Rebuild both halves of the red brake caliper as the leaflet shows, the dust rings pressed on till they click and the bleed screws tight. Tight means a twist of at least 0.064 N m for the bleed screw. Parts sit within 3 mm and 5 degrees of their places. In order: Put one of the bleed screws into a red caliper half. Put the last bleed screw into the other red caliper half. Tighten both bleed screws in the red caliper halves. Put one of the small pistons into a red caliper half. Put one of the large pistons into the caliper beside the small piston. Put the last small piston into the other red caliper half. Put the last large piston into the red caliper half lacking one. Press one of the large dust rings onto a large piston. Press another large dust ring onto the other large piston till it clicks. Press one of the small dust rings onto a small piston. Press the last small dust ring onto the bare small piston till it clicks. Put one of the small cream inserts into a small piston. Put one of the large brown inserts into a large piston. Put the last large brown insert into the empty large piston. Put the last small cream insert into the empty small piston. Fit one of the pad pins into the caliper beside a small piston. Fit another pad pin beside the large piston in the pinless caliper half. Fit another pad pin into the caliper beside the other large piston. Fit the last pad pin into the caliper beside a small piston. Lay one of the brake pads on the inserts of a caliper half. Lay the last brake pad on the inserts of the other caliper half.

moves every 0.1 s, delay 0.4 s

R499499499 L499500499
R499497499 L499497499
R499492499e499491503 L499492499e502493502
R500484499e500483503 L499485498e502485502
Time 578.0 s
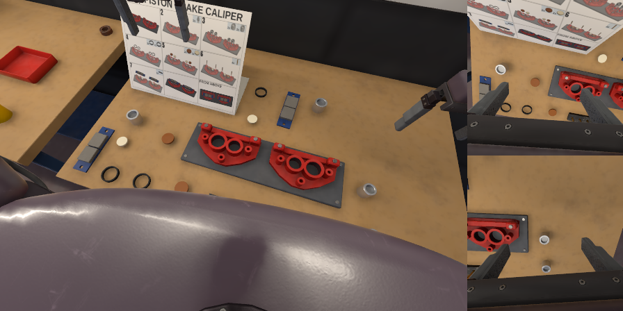C565 R603588306500600500598500481110e619506234 L460571359500600500598500482110e416498298

R499478498e499478503 L499478498e502479502
R499474498e498476502 L499473498e504477501
R499474499e498476502 L500474499e504478501
R500476499e498478503 L499477499e504479502
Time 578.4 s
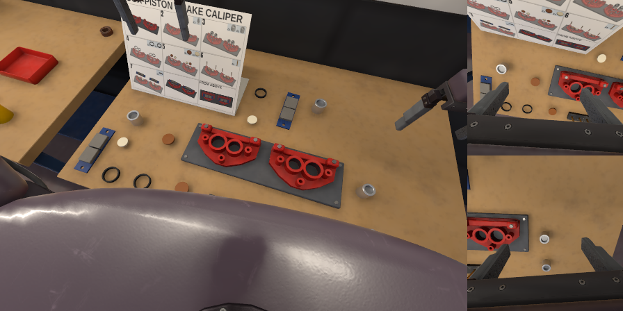C565 R603587306500600500598500481110e619506234 L460571359500600500598500482110e416499298

R499479499e499479503 L499479499e503480502
R499480499e499479503 L499480499e502480502
R499480498e499479503 L499480499e502480502
R499479498e499479503 L499479499e502480502
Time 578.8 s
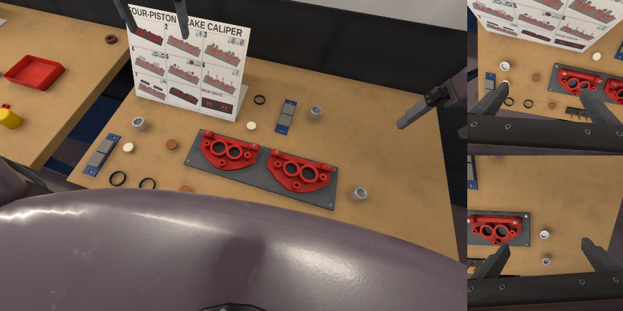C565 R603586306500600500598500481110e619505233 L460569359500600500598500482110e417498298

R499480499e499479503 L499480499e502481502
R500481499e500480504 L499482498e502482503
R500486499e501481504 L499487499e500483504
R499493499 L499493499
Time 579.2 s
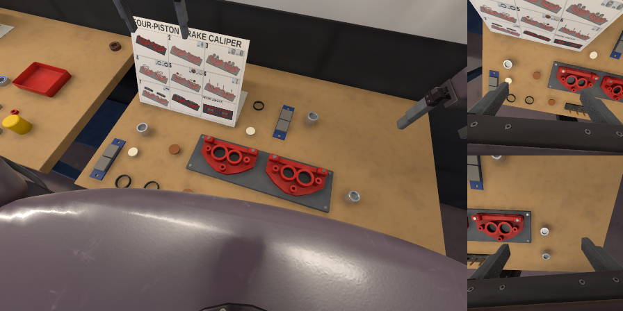C565 R603586306500600500598500481110e618506233 L460569359500600500598500482110e417499297

hold
hold
hold
hold
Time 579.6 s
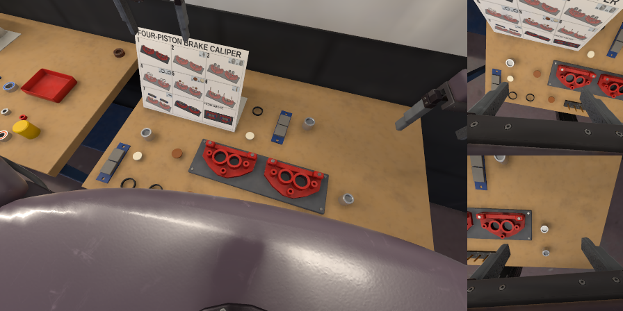C565 R603588306500600500598500481110e619506234 L460571359500600500598500482110e416499298

hold
R500499498
R502500497500499500500
R505501496501498500500
R509502494501498499500
R512503491501497499500e502502493
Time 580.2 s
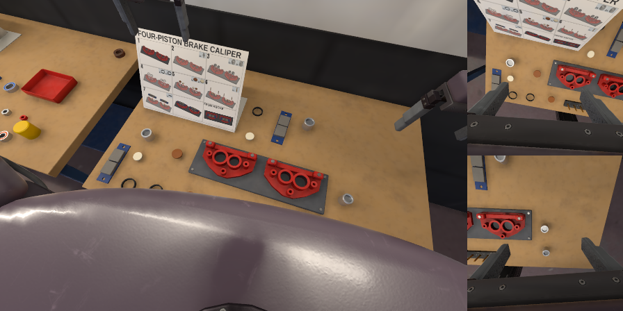C565 R603588306500600500598500481110e619506234 L460571359500600500598500482110e416498298

R514505489501495500500e502503490
R515507488501494500500e503505488
R515510486501492500500e505508487
R515512485501491500500e506510486
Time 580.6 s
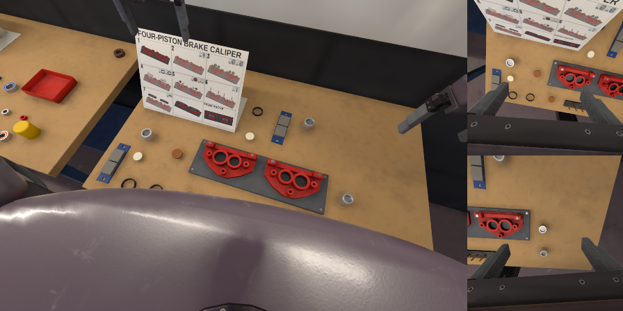C565 R605588305500600501599500483110e620507232 L460571359500600500598500482110e416498298

R514515484501490500500e506513485
R512518483501488500500e506515485
R508521483501486501500
R504524483501484502500e507521487
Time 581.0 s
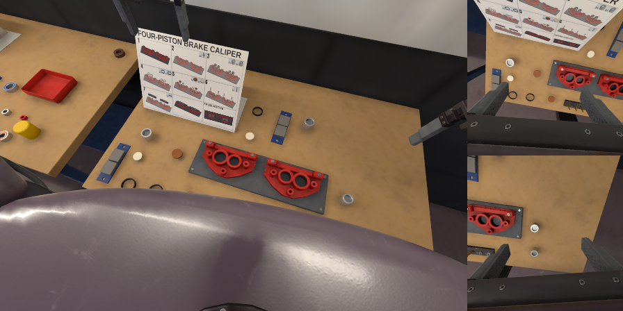C565 R612592300500600502600500493110e622510225 L460571359500600500598500482110e416498298

R499527484501482502500e508524488 L499500499
R494529486502480502500e507526492
R489530489502477503500e508529493
R483530491502475503500e507531500
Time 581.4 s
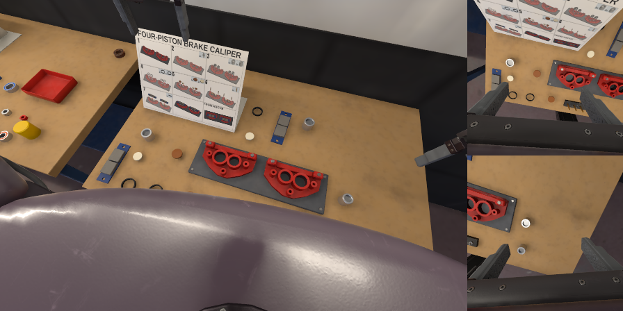C565 R617600294498600504599502511110e625517218 L460571359500600500598500482110e416498298

R478530494502473502500e507531504
R474529496502472502500e507532507
R471527498503470502500e506532510
R469525500503468502500e506530514
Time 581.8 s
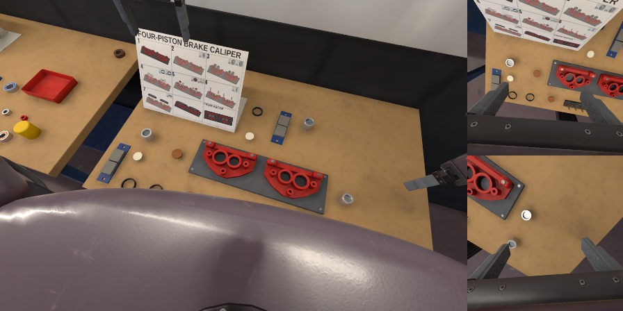C565 R616613288492600505591505541110e627528213 L460571359500600500598500482110e416499298

R468522501504467501500e504525518
R468520501504467500500e503524519
R469517502504467499500e502520521 Le503500502
R471514501504467498500e502516523
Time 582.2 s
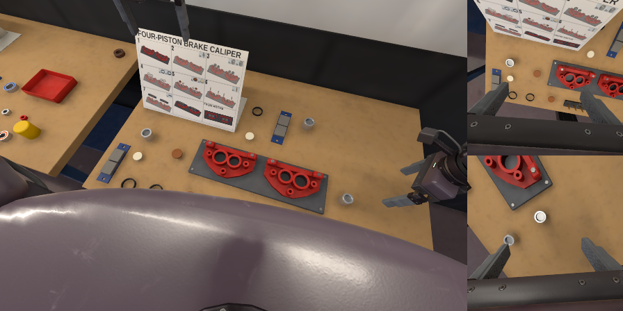C565 R607625287487599504569506572110e630540214 L460571359500600500598500482110e416498298

R471513502504463497500e502513527
R476511500503467497500e501508525
R481509499503470497500e500505521
R484507498503472497500e498505521
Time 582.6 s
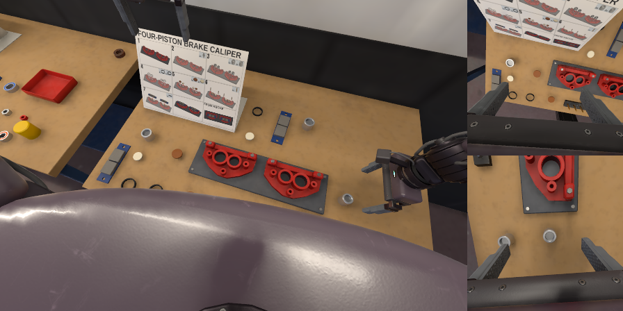C565 R592636287484599501523502597110e631550221 L460571359500600500598500482110e416498298

R487505498502474496500e499502521
R491504498502477496500e497499521
R494503499502480496500e498499516
R495503498501482496500e498498516
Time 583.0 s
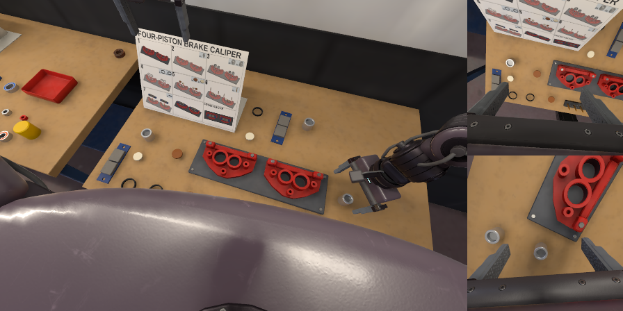C565 R583640288488599500477497597110e632554231 L460571359500600500598500482110e416498298

R497502498501485496500e499497513
R498501499501489497500
R499500499500492498500
R499500498500495499500e500497505
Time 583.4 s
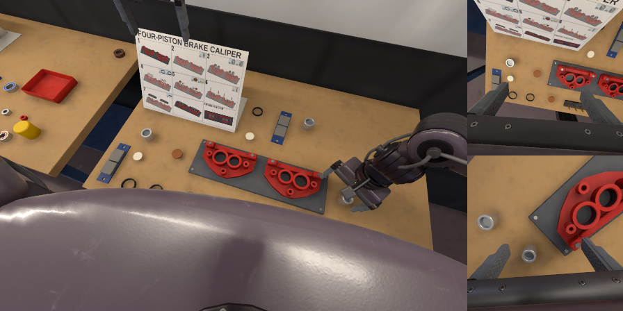C565 R578643288495600500439497579110e631554238 L460571359500600500598500482110e416498298

hold
hold
hold
hold
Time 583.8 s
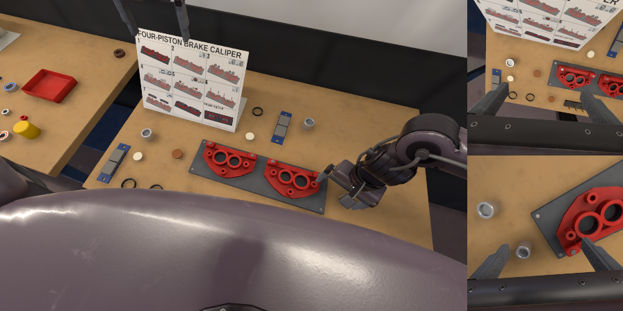C565 R577644288499600500425500566110e631553242 L460571359500600500598500482110e416498298

hold
R499499499
R499499498500499499500
hold
R499499499500500500500
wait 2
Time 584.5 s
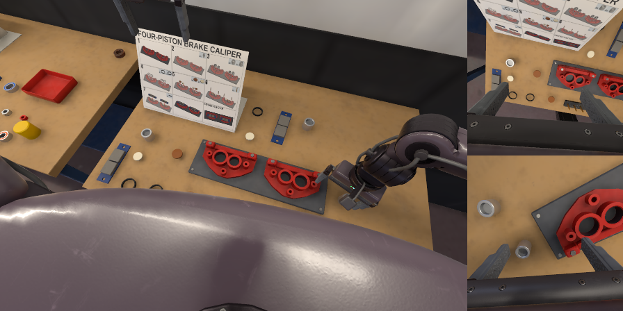C565 R577644288500600500424500565110e631552243 L460571359500600500598500482110e416498298

L498499498
L495497499501499499500
L491495499501498499500
L487493498501498498500
L484491498501497498500
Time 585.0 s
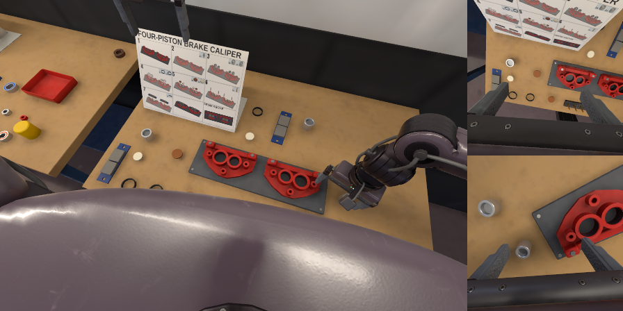C565 R577644287500600500424500565110e631552243 L460571359500600500598500482110e416498298

L481490498501496497500e490498490
L479489497502496496500e487497486
L475489495502496496500e484500484
L473489494502495495500e482502484
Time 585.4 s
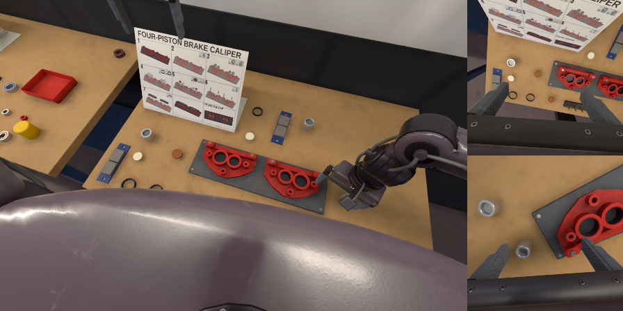C565 R577644287500600500424500565110e630552243 L457569359502600501599499484110e413499296

L473489493502495494500e479504482
L473490491502495492500e478506480
L473491489502495491500e477509478
L475493488502495490500e476513478
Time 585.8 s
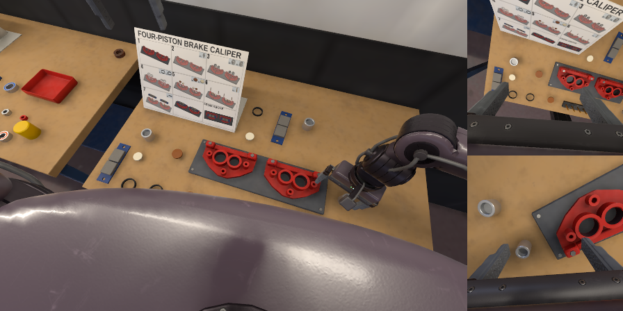C565 R577644287500600500424500565110e631552243 L448565358507600504599493490110e406498289

L478496487502496489500e475516479
L481499486502497488500e476520479
L486501485501499486500e477524480
L492503485501500485500e478528483
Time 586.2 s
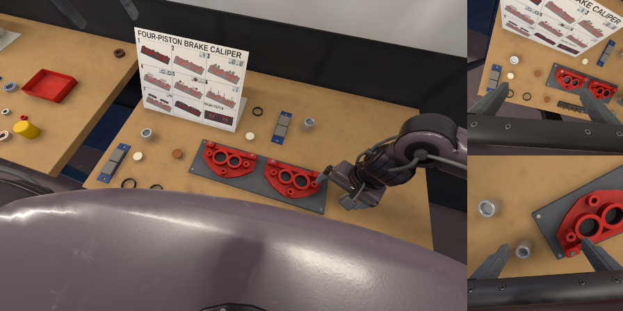C565 R577644287500600500424500565110e631552243 L437561355517598507599484496110e396501280

L498505486502502484500e479533485
L504510486502503484500e482537489
L509518489501504485500e485540494
L514531492500505487500e488544501
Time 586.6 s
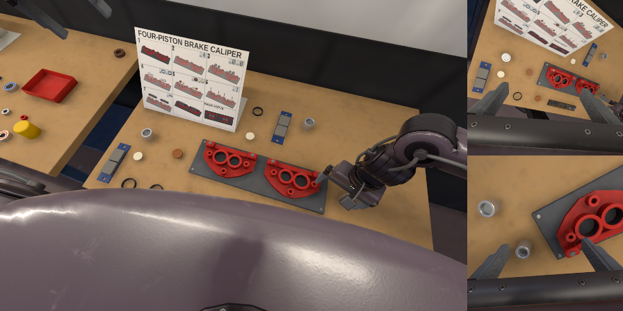C565 R577644288500600500424500565110e631552243 L428560349537592512593463501110e384511270

L519544495498505490500e492546507
L526552497497506493500e496545513
L534553495498508495500e502547517
L544550492499510496500e506542521
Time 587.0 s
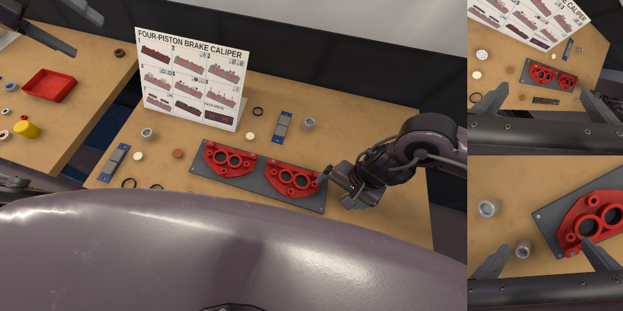C564 R577644288500600500424500565110e631552244 L429565344558581512581442496110e376528265

L555544489500513496500e511537526
L562540484500515497500e516536530
L566535481501516499500e521535533
L568529478503518500500e525529536
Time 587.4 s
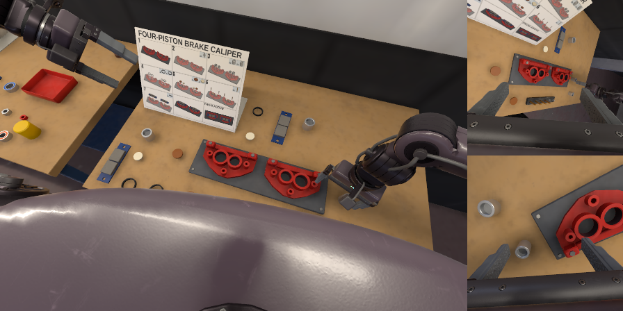C565 R577644288500600500424500565110e631552243 L440587343568573503573432491110e374549269

L567525473505519500500e528522537
L564521469506520501500e531516537
L561518465507521503500e535511538
L554517463509522504500e537505537
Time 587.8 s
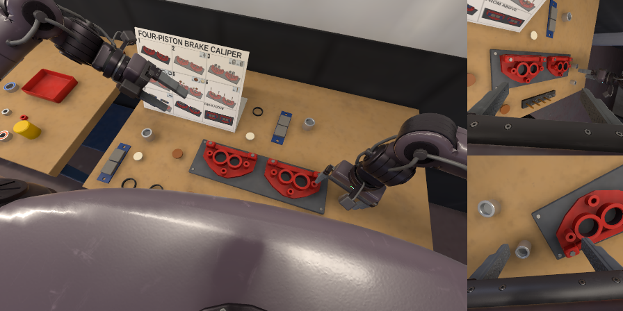C565 R577644288500600500424500565110e631552243 L466605338570570487566429475110e381564282

L547516461510522504500e538500535
L539516461510522505500e537495532
L531517462511521506500e539491530
L522517465512520506500e538487526
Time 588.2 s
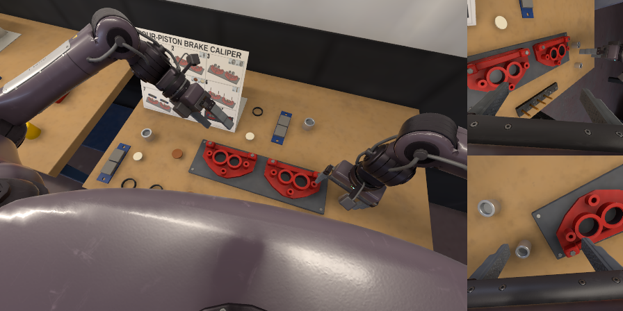C565 R577644287500600500424500565110e631552243 L494615325563573473556434450110e394571297

L515517468513520506500e536485522
L508518472513519507500e534484519
L502518476512518507500e533483516
L497518481512517507500e532482513
